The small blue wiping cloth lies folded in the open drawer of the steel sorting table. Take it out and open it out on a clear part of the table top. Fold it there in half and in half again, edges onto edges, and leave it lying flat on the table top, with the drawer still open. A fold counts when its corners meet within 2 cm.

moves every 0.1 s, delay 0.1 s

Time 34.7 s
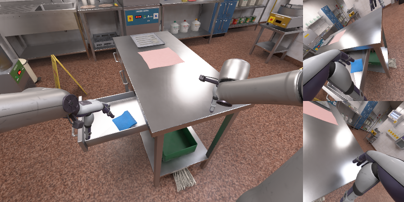C544 R573618373500600499551501586105t516488636i528615637m505616638r482616634 L449621342500600500450500414105t517512636i528385637m506384638r482384634

hold
Lm500501500
Lm500519500r501510502
Lm500542495r504541499
Lm500564476r506569479
Li500501500m500558461r505567459
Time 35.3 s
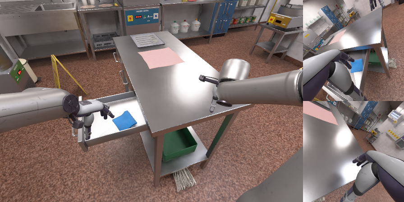C544 R573618373500600499551501586105t516488636i528615637m506616638r482616634 L449621342500600500450500414089t517512636i528385637m505429632r486427632

Lr503540464
hold
Lr500505490
Li500501500r500503491
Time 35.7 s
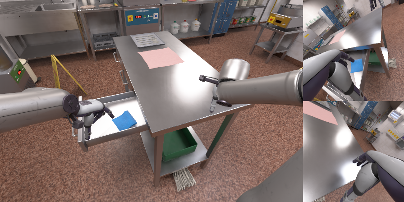C544 R573618373500600499551501586105t516488636i528615637m505616638r482616634 L449621342500600500450500414071t517512636i528386637m506463599r489467595

L502503506500501500500t500494501i499509501
L505507515499504501500t500489501i499514501
L509513525498506501500t500487501i499514501
L512518534498508502500t500488500i499512500
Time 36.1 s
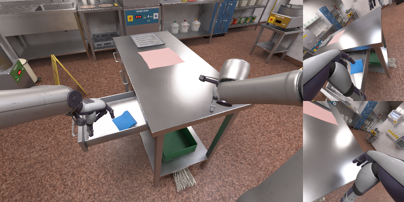C544 R573618373500600499551500586105t516488636i528615637m505616638r482616634 L451624348499600499445499416054t517502637i527399638m506463599r489469588

L513521539498510502500t500489500i499509500
L514521541498511502500t500495500i500503500
L514522542498510502500t500495500i500502500
L514523540498509502500i500504500m500501499
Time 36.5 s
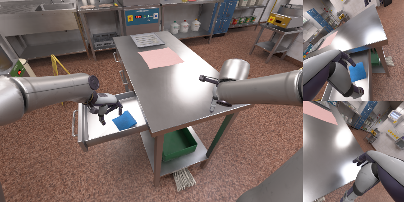C544 R573618373500600499551500586105t516488636i528615637m506616638r482616634 L457633365495600496433493426041t517492637i526407639m506463599r489469588

L512523534498507501500t500487500i499514499m500502496r500501496
L510522527499505501500t500499500i500501500m500500499r500501500
L508522523500504500500i501496500m500499501r500500501
L507523519m500499502
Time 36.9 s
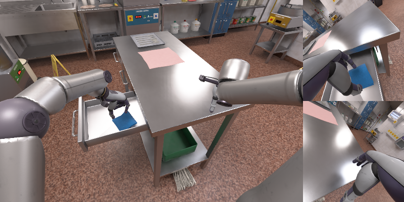C544 R573618373500600499551500586105t516488636i528615637m506616638r482616634 L462642378493600493427491432033t517488637i526411638m505464597r489470587

L506525517500501500500
L506526515
L505524513
L504520510
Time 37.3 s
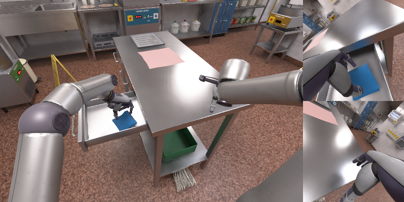C544 R573618373500600499551500586105t516488636i528615637m506616638r482616634 L464653385493600493426490433037t517490637i526409638m506464598r489470588

L502513506
L501505503
hold
L500500500
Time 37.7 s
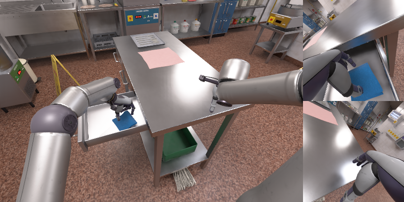C544 R573618373500600499551501586105t516488636i528615637m505616638r482616634 L465657386493600493426491433037t517490637i526409638m506464598r489470588

hold
L501504501
L503510504501500500500
L504515505
L503516503
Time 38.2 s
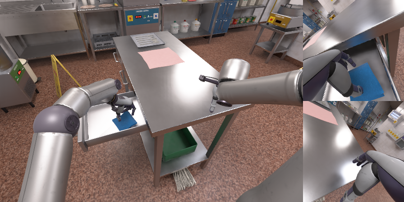C544 R573618373500600499551501586105t516488636i528615637m506616638r482616634 L466660388493600494426491433037t517490637i526409638m505464598r489470588

L502515501
L501513501
L500509500
L500504500
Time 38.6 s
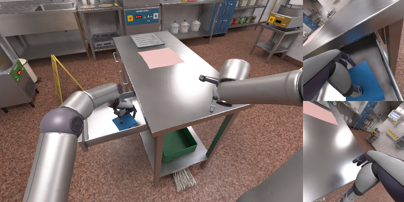C544 R573618373500600499551501586105t516488636i528615637m506616638r482616634 L467665388494600495426492433037t517490637i526409638m505464598r489470588

Li500499500
hold
Li500498500
hold
Li500497500
L499504499500500500500
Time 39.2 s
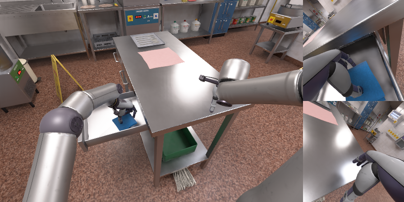C544 R573618373500600499551501586105t516488636i528615637m505616638r482616634 L467665388494600495426492433037t517490637i526410638m506464598r489470588

hold
Li500497500
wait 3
L500503499500500500500i500497501
L500504499t499500500
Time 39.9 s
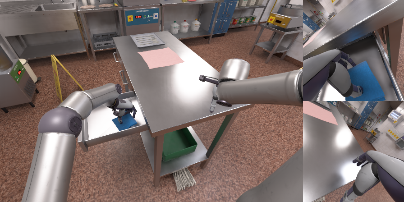C544 R573618373500600499551501586105t516488636i528615637m506616638r482616634 L467665388495600496426493433037t517490637i526409638m506464598r489470588

hold
hold
L500504499499500500500
Li500496500
